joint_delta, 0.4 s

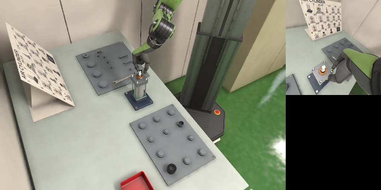R joints -2 26 118 -112 116, 398 -344 160, 30 15 -94, -30 -92 -24, 10, tips 15 29 125, 15 65 126, 6 43 72, -10 40 66. Torso joints 901. Base. Camera 1123 -170 881, -62 -14 -77, -26 97 3

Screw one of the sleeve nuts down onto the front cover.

R484513513536408501t500500500i500500500m500500502r500500500 B500500500
